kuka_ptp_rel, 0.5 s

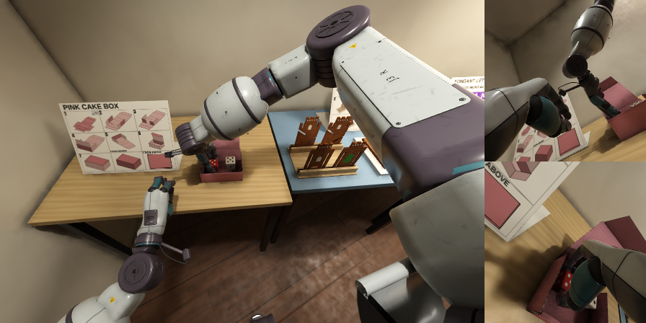R joints 111 21 -125 102 58 -74 102, 673 -55 32, -17 -21 -96, 96 -25 -12, 42, tips 22 25 153, 30 87 155, 5 87 154. L joints 8 43 -37 132 -66 -40 89, 538 110 121, 85 -18 -50, -49 10 -87, 1, tips 21 -48 154, 30 -69 155, 6 -69 155. Torso joints 530. Base. Camera 150 -24 643, 62 -20 -76, -31 -95 0

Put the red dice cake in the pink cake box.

R: PTP_REL {A1 6.95, A2 3.02, A3 2.93, A4 4.69, A5 6.27, A6 -2.65, A7 -3.41}
R: GRIP(53.5)
R: SET_thumb({thumb_x -0.2, thumb_y -6.1, thumb_z 0.2})
R: SET_index({index_x 0.1, index_y 7.8, index_z 0.2})
R: SET_middle({middle_x -0.1, middle_y 7.5, middle_z 0.2})
L: PTP_REL {A1 0.70, A2 -2.01, A3 -1.94, A4 -0.66, A5 0.50, A6 -0.64, A7 -2.50}
L: GRIP(0.0)
L: SET_thumb({thumb_x 2.1, thumb_y -18.9, thumb_z -5.9})
L: SET_index({index_x -0.9, index_y 12.7, index_z -3.7})
L: SET_middle({middle_x 0.0, middle_y 7.9, middle_z -2.0})
